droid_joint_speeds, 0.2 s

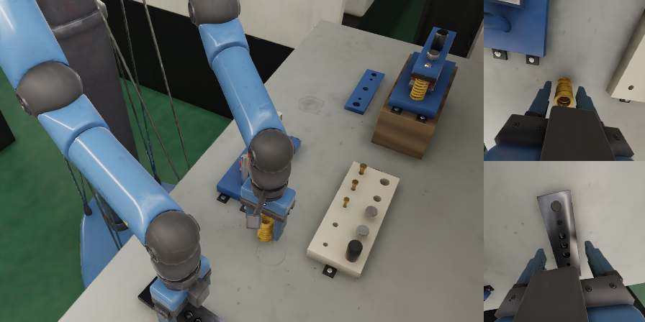R joints 2 24 58 0 -82 -12, 568 -229 44, 0 0 -100, 18 -98 0, 78. L joints -25 30 46 0 -76 130, 547 1 37, 0 0 -100, 97 26 0, 50. Torso joints 823. Base. Camera 878 -406 789, -48 49 -73, 71 71 0

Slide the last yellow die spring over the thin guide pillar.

[0.00, 0.00, 0.00, 0.00, 0.00, 0.00, 0.17, 0.00, 0.00, 0.00, 0.00, 0.00, 0.00, 0.77, 0.000, 0.000, 0.000, 0.00]
